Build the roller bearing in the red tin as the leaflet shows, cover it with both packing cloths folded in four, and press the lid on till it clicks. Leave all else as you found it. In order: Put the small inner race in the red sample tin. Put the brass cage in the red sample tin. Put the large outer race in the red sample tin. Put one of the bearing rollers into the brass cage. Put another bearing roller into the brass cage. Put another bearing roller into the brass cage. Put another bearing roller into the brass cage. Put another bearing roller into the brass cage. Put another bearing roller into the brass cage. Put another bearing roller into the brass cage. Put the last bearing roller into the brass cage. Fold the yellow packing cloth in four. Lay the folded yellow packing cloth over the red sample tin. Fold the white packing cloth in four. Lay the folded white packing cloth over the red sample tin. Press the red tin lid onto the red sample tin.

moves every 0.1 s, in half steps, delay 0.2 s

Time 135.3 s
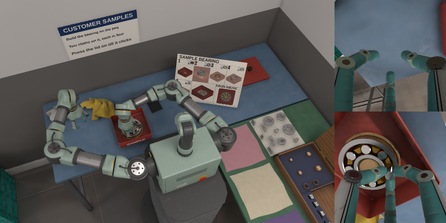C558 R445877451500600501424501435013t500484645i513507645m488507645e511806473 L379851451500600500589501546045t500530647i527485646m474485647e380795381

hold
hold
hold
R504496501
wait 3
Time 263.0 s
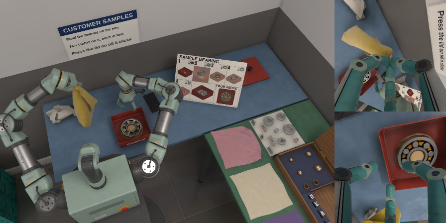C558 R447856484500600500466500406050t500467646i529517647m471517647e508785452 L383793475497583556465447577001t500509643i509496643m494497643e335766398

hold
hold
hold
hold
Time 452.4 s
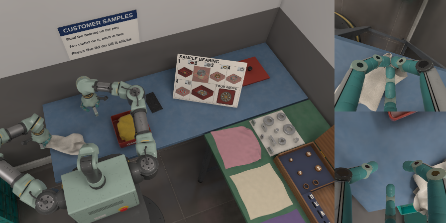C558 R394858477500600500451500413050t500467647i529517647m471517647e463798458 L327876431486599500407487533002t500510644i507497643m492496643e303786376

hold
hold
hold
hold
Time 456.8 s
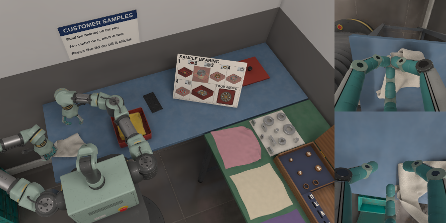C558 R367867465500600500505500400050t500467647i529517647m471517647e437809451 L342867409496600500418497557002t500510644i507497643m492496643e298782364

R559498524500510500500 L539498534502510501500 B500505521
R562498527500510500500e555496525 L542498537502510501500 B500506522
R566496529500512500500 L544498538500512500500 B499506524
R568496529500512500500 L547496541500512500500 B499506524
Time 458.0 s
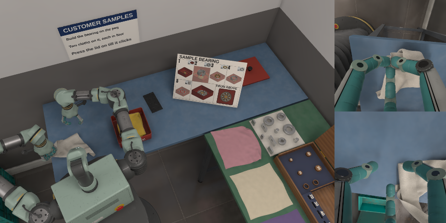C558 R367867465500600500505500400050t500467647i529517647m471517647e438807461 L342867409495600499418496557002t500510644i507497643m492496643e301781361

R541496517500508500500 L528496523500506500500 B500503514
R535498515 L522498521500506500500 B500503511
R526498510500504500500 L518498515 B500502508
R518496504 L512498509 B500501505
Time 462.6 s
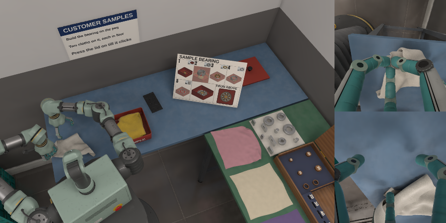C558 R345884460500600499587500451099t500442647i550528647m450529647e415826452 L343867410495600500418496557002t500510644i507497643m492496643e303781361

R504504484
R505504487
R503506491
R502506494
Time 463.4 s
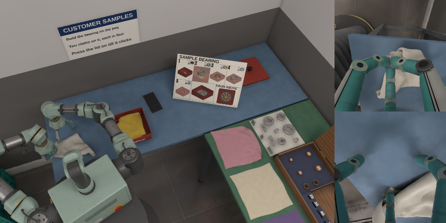C558 R345887457500600499587500451099t500442647i550528647m450529647e416827452 L343867410495600500418496557002t500510644i507497643m492496643e303781361

R503504499
R501504498
R501506498
R501508498
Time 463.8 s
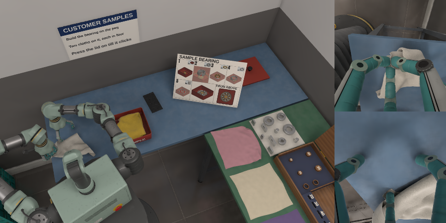C558 R345888457500600499587500451099t500442647i550528647m450529647e416828451 L343867410495600500418496557002t500510644i507497643m492496643e303781361

R503496497i501500499
hold
R503496499
Rm499500500
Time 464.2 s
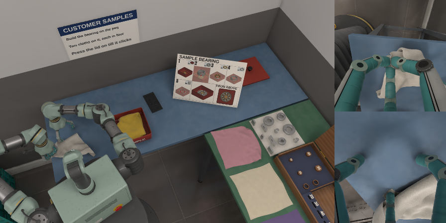C558 R345888457500600499587500451099t500442647i550529646m450529647e415828451 L343867410495600500418496557002t500510644i507497643m492496643e303781361

hold
hold
R503498497
R503502497
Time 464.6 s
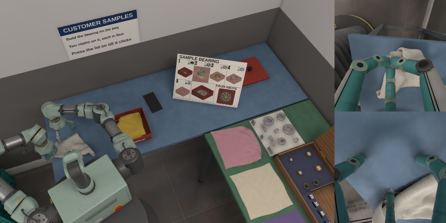C558 R345888457500600499587500451100t500442647i551529646m450529647e416828451 L343867410495600500418496557002t500510644i507497643m492496643e303781361

R503504499
R503506499
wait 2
R503504499503500499500
R502504501
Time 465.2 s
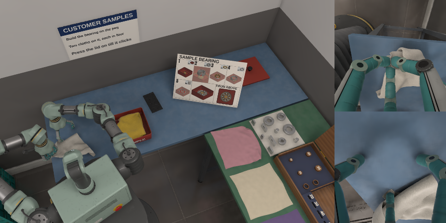C558 R345888457499600499587500451100t500442647i551529646m449529646e416829451 L343867410495600500418496557002t500510644i507497643m492496643e303781361

R503504503i499500501
R505504508
R506504513m501499501
R508504520m502499501
R508504524i502500500m503498501
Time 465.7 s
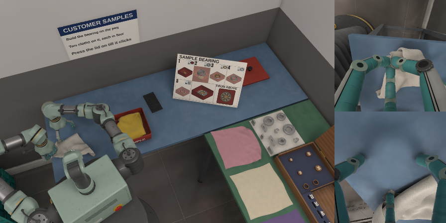C558 R345888458500600499587500450101t500442647i549529646m448530646e415829451 L343867410495600500418496557002t500510644i507497643m492496643e303781361

R510504525m505498501
R512504526i503500500
R512504526i503499500m506498500
R511504528m506498500
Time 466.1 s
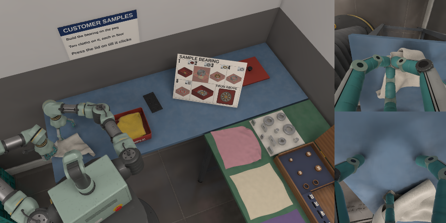C558 R346888461500600499587499451101t500442647i549530647m447530646e416828451 L343867410495600500418496557002t500510644i507497643m492496643e303781361

R509504527m507498500
R509502527
R510504525m505498501
R512504526
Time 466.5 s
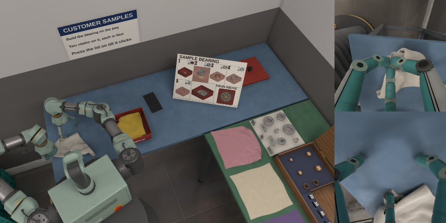C558 R347888465500600499587499450100t500442647i550529647m449529646e416828452 L343867410495600500418496557002t500510644i507497643m492496643e303781361

R512504526
R512504526
R510504525
R510502525
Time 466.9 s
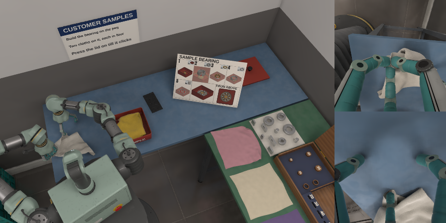C558 R348888470500600499587499451100t500442647i551529647m450529646e416828452 L343867410495600500418496557002t500510644i507497643m492496643e303781361

R509504522
R508504518m503498501
R508504514
hold
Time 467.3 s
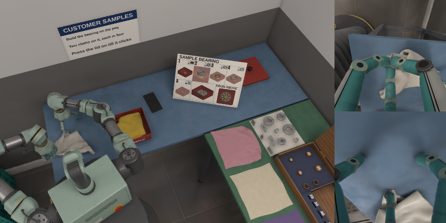C558 R349888474500600499587499450100t500442647i551529647m450529646e416828452 L343867410495600500418496557002t500510644i507497643m492496643e303781361

Ri500501500
hold
R506504502
hold
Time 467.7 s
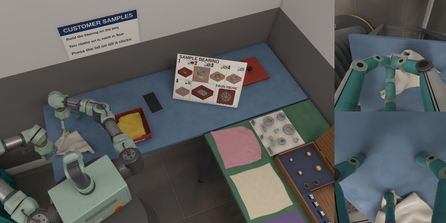C558 R349888475500600499587500451100t500442647i550529646m449529647e416828452 L343867410495600500418496557002t500510644i507497643m492496643e303781361

hold
R503494497502500501500m505498501
R503488497
R503474491
R503464482502504501500t500504500i496498500m504498500
R503462475502514501500t500505500i493496500m505497499
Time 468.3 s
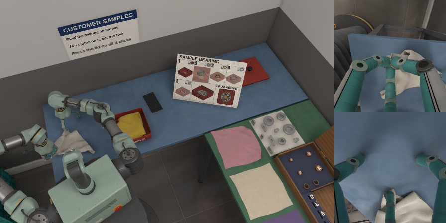C558 R349887475500600499587500451098t500442647i551529647m453527647e416827452 L343867410495600500418496557002t500510644i507497643m492496643e303781361

R501470475503524499500t500502500i497498500m501499499
R502478473501534498500t500502500i496497500m502499500
R499480468500538500500t500506500i496497500m504497500
R501478462500542500500t500509500
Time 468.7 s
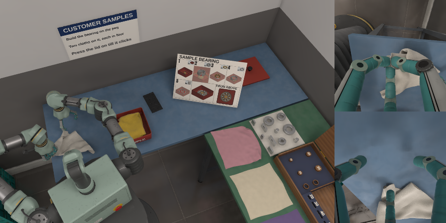C558 R349883472500600500582500443089t500446647i546527647m456526647e418825454 L343867410495600500418496557002t500510644i507497643m492496643e303781361

R503478458500542500500t500506500i493496500m504497500
R503478458500542500500t500505500i496498500m504498500
R502482460500542500500t500508500i493496500m504498500
R499486463500542500500t500505500i496498500m505498500
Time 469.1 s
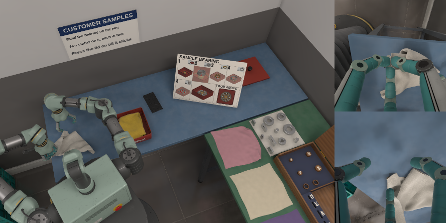C558 R349879465500600501564500423075t500454647i540523647m461522647e419822455 L343867410495600500418496557002t500510644i507497643m492496643e303781361

R499492468500542500500t500505500i493496500m505497500
R498496471500540500500t500505500i496498500m504497500
R499498474500536500500t500505500i496498500m505497500
R498500478500532500500t500505500i496498500m505497500
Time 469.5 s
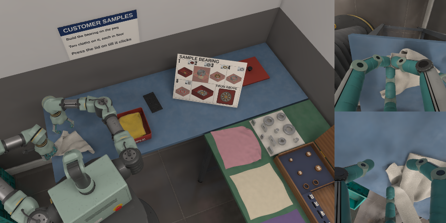C558 R349878460500600501547501412063t500460647i534520647m466520647e419820455 L343867410495600500418496557002t500510644i507497643m492496643e303781361

R498502482500526500500t500506500i496497500m505497500
R500502487500518500500i496497500m504498500
R501500492500512500500t500503499i496498499m504498499
Rt500508498i490494497m511494497
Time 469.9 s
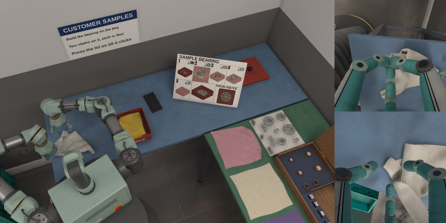C558 R348878457500600501530501405051t500468647i530517647m471517647e419818455 L343867410495600500418496557002t500510644i507497643m492496643e303781361

Rt500499500i499500500m501500500
Rt500498501i501501501
hold
hold
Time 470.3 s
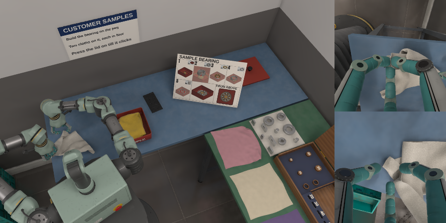C558 R348879456500600501526501403042t500470646i525515646m476514646e419818455 L343867410495600500418496557002t500510644i507497643m492496643e303781361

R501498498500496500500
R503498499500492500500t500501500
R502500501500484500500
R502500501500476500500t500502500i499499500m501499500
R501500503500468500500t500501500m500499500
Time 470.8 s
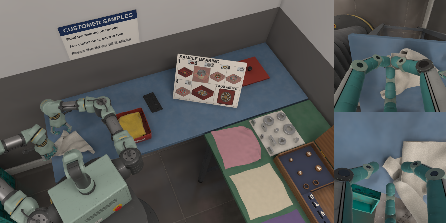C558 R348879456500600501529501404045t500469647i527515647m474516647e419819455 L343867410495600500418496557002t500510644i507497643m492496643e303781361

R501500503500462500500t500501500m501499500
R501500503500460500500
R501500503500460500500t500501500i499500500
R501500503500460500500
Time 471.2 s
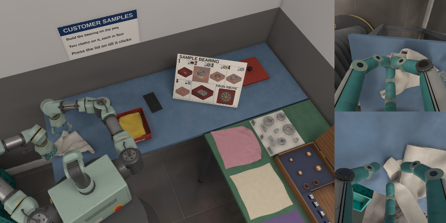C558 R348879457500600501546500411043t500471647i526515647m474515647e418820455 L343867410495600500418496557002t500510644i507497643m492496643e303781361

R503502503500458500500t500501500m501500500
R504502501500458500500
R502502501502460501500t500501500
R502500501502460501500i499499500m501499500
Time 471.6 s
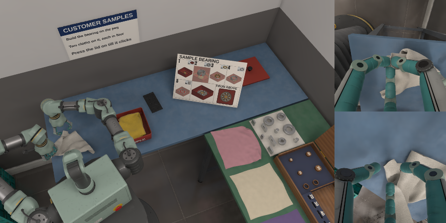C558 R348880457500600500565500424041t500472647i525515646m475514647e418822454 L343867410495600500418496557002t500510644i507497643m492496643e303781361

R501500503500460500500i500499500
R502500501500458500500i499499500
R502504501500460500500
R502508501500466500500
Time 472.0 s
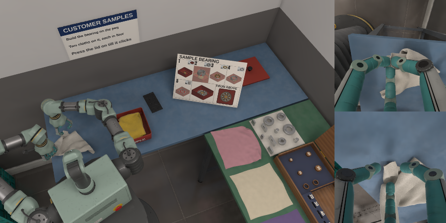C558 R348880458500600501580501439040t500473647i524514646m476514646e418824454 L343867410495600500418496557002t500510644i507497643m492496643e303781361

R501512503500472500500
R501512503500480500500
R502510501500488500500
R503506499500494500500
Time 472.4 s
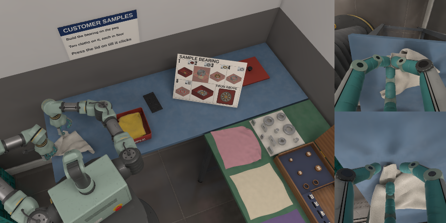C558 R348882459500600501591500459039t500473647i524514646m476514646e418827453 L343867410495600500418496557002t500510644i507497643m492496643e303781361

hold
hold
hold
R501500496
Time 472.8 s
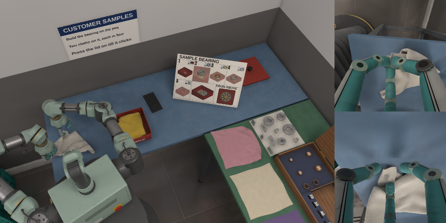C558 R348884459500600501593500463039t500473647i524514646m476514646e418828453 L343867410495600500418496557002t500510644i507497643m492496643e303781361

R502504494
R501510492
R500512487
R500512487
R500510489
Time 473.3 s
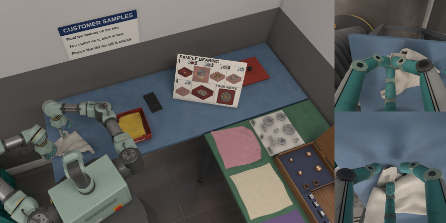C558 R348885458500600501593500463039t500473647i524514646m476514646e418828453 L343867410495600500418496557002t500510644i507497643m492496643e303781361

hold
hold
hold
hold
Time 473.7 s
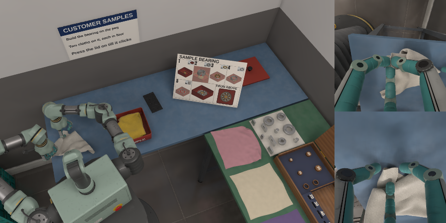C558 R347887457500600501593500463039t500473647i524514646m476514646e418830452 L343867410495600500418496557002t500510644i507497643m492496643e303781361

hold
R503498499
R503502499
R503506499
R503508499
R503506499
R503506499
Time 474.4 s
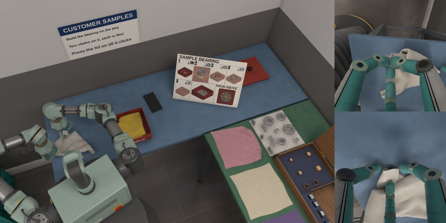C558 R347888457500600500593500463039t500473647i524514646m476514646e418831452 L343867410495600500418496557002t500510644i507497643m492496643e303781361

R503506499
R503506499
hold
hold
Rm499500502
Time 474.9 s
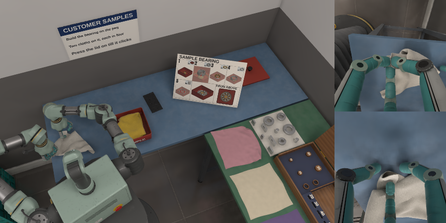C558 R347888456500600500593500463038t500473647i524514646m477514646e418831452 L343867410495600500418496557002t500510644i507497643m492496643e303781361

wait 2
Rt500502499i498499499m500499500
Rt500508497i491495496m508495497
R504504501t500503499i497499499m502498499
Rt500507498i491495497m509495497
R503500499t500498502i503502503m497502503
R503502499t500502499i497498499m503499500
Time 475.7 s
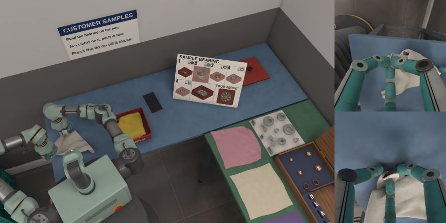C558 R347889457500600500593500463027t500478645i519511644m482511644e418831452 L343867410495600500418496557002t500510644i507497643m492496643e303781361

Rt500509497i489493495m511494496
R503504497t500516493i481489489m517490491
Rt500512495i486492492m513492493
R503500499t500504499i495497498m505497498
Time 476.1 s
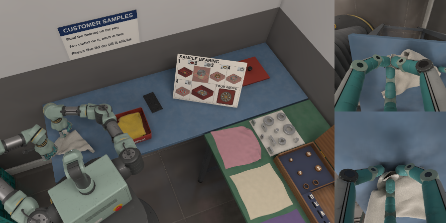C558 R347889457500600500593500463012t500484643i512506642m489507642e418831452 L343867410495600500418496557002t500510644i507497643m492496643e303781361

R503502499t500500501i499502502m501500501
Rt500498502i502503503m498501502
Rt500497503i503504504m497501503
R503504499t500496502i504504503m496502503
Rt500496503m496502504
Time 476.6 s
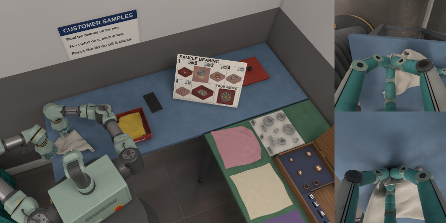C558 R347889457500600501593500463005t500488643i509504642m491505641e418831452 L343867410495600500418496557002t500510644i507497643m492496643e303781361

Ri503502502m495503504
hold
Rt500495502i503502502m494504503
R503506497t500495502i503502502m493504504
R503504497t500494503i504503503m492504505
Rt500499501i500500501m497501502
Rt500507497i490495495m507496497
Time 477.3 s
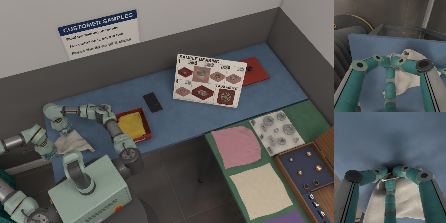C558 R347889457500600501593500463010t500486644i512507644m490506643e418831452 L343867410495600500418496557002t500510644i507497643m492496643e303781361

Rt500515492i482489488m515491490
R503504499t500513493i483490489m515492491
Rt500512494i484491490m514492491
R503502497t500512494i484492490
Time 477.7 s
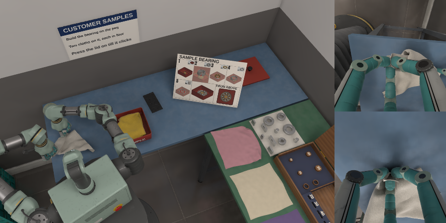C558 R347889457500600501593500463002t500489643i508504642m493504642e418831452 L343867410495600500418496557002t500510644i507497643m492496643e303781361

R503504497m515492491
Rt500513493i484492489
Rm515491490
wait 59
R503498497500502500500 L502498501
R503490497500506500500 L502498505500502500500
R503478497502510501500 L502496507
R504468500502512501500 L503494510502504501500
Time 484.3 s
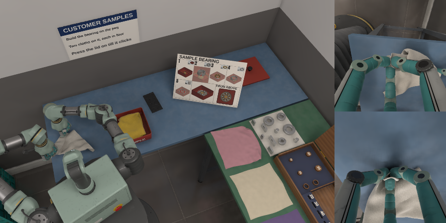C558 R347889457500600501593501462002t500489644i508503643m493503642e418831452 L343867410495600500418496557002t500510644i507497643m492496643e303781361

R504460500502512501500i483492489 L503492510503504499500
R506458500502514501500 L504492512504504500500
R508456501501516503500 L503492514503504499500
R510454502501518503500 L503490514502506501500
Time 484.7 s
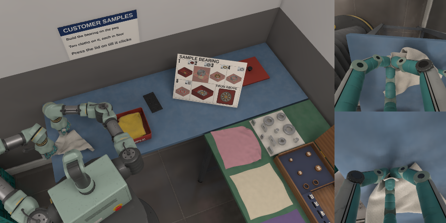C558 R348885457500600502590501456002t500489644i508503643m493503642e419827454 L343866412495600501419496559002t500510644i507497643m492496643e303781361

R514452503501518503500 L503486516502506501500
R518450504502518501500 L503482516502506501500
R523448506502520501500 L502478518504506500500
R529448509502522501500 L501472520504506500500
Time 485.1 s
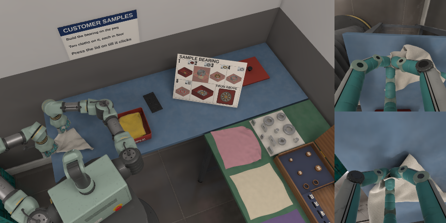C558 R349877457498600503585503447002t500489644i508503643m493503642e421822456 L343865414495600502421495561002t500510644i507497643m492496643e304780362

R534448506502522501500 L501468522504508500500
R540446508503524503500 L501464522503508499500
R543446510503524503500 L501460522503508499500
R546446513503524503500 L501456522503508499500
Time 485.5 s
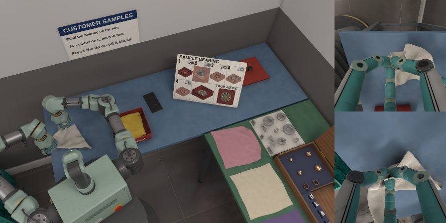C558 R354869459498600504578504437002t500489644i508503643m493503642e426815459 L343861418496600505423494564002t500510644i507497643m492496643e305778363

R547444511502524501500 L502454524504508500500
R548442509502524501500 L502452524504508500500
R546442508502526501500 L501452526504508500500
R546442508504526501500 L501452526502508501500
